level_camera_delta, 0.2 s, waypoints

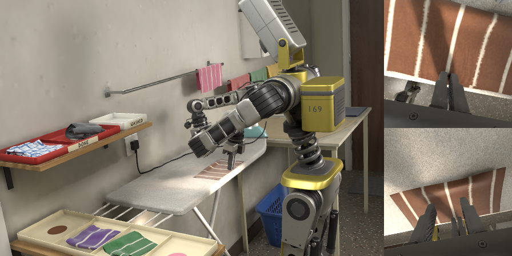R 14 559 1829, 17 98 -11, 54 0 84, 40. L 104 618 1775, -20 97 13, 53 0 85, 5. Base. Camera 1513, -2 24 97, 99 10 0

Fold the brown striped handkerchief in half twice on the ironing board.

R500500500 L500502499500500500503 B500500500
